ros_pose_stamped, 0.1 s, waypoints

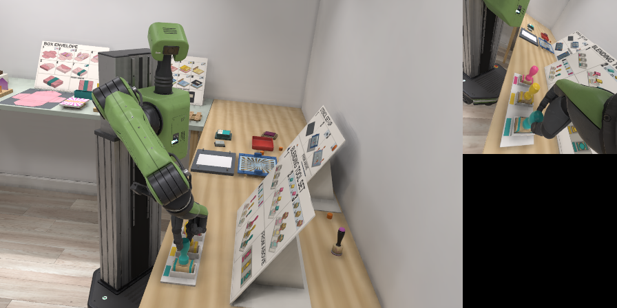R 494 -388 101, 1 -4 -100, -9 99 -4, 13, tips 15 26 124, 16 64 125, 7 44 72, -10 41 64. Base. Camera 990 -1017 675, -49 78 -39, 82 56 10
pose: {position: {x: 0.4938, y: -0.3878, z: 0.1009}, orientation: {x: -0.047, y: 0.999, z: -0.020, w: 0.006}}
gripper: {position: 0.0130}
thumb: {thumb_x: 0.0154, thumb_y: 0.0263, thumb_z: 0.1241}
index: {index_x: 0.0164, index_y: 0.0643, index_z: 0.1250}
middle: {middle_x: 0.0068, middle_y: 0.0444, middle_z: 0.0717}
ring: {ring_x: -0.0099, ring_y: 0.0412, ring_z: 0.0641}
base: {forward: 0.0000, left: 0.0000, turn_left: 0.000}

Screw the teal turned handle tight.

pose: {position: {x: 0.4939, y: -0.3879, z: 0.1008}, orientation: {x: -0.051, y: 0.999, z: -0.018, w: 0.005}}
gripper: {position: 0.0000}
thumb: {thumb_x: 0.0183, thumb_y: 0.0330, thumb_z: 0.1222}
index: {index_x: 0.0161, index_y: 0.0597, index_z: 0.1231}
middle: {middle_x: 0.0068, middle_y: 0.0444, middle_z: 0.0709}
ring: {ring_x: -0.0099, ring_y: 0.0412, ring_z: 0.0642}
base: {forward: -0.0001, left: 0.0000, turn_left: -0.001}
